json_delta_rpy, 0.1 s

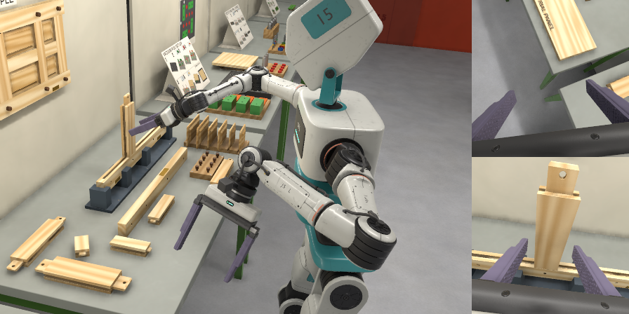R 682 -315 214, 84 -20 -50, -23 -97 -1, 82. L 396 432 219, 40 28 -87, 85 -46 24, 128. Base. Camera 361 1337 939, -2 -89 -45, -100 0 6

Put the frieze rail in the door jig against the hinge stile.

{"right": {"position": {"x": -2.9, "y": 1.0, "z": 1.7}}, "left": {"position": {"x": -0.6, "y": -23.5, "z": -2.3}, "rotation": {"roll": -0.6, "pitch": 0.0, "yaw": 0.0}}}
